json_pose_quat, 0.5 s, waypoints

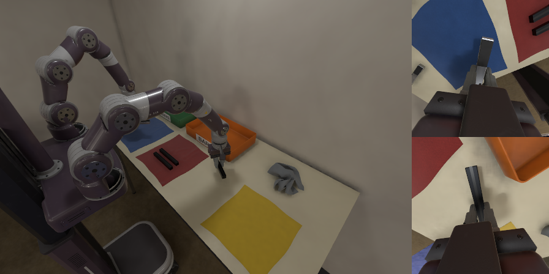R 526 -260 61, 0 0 -100, 89 -45 1, 19. L 380 264 134, 0 0 -100, -63 -77 0, 21. Base. Camera 41 -716 760, 52 59 -62, 73 -68 -3
{"right": {"position": [0.526, -0.260, 0.061], "rotation": [0.003, 0.850, 0.526, 0.001], "gripper": 0.019}, "left": {"position": [0.380, 0.264, 0.134], "rotation": [0.001, 0.941, -0.337, -0.001], "gripper": 0.021}, "base": [0.000, 0.000, 0.000]}

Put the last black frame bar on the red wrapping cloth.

{"right": {"position": [0.430, -0.092, 0.086], "rotation": [0.002, 0.768, 0.641, -0.001], "gripper": 0.010}, "left": {"position": [0.380, 0.265, 0.134], "rotation": [0.001, 0.942, -0.337, 0.000], "gripper": 0.012}}
